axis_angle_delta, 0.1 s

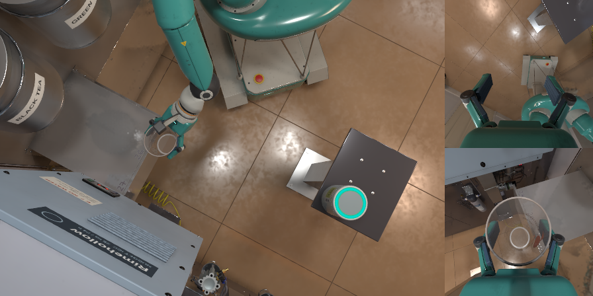R 442 -491 136, 35 -68 -64, -89 -46 0, 75. L 534 318 261, 0 0 -100, 0 -100 0, 96. Camera 585 -348 1228, -7 1 -100, 29 96 -1

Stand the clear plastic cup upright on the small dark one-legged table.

right position: 3.0 4.8 0.0; rotation: 0.00 0.01 1.00 5.5; gripper: 7.3
left position: 0.0 0.0 0.0
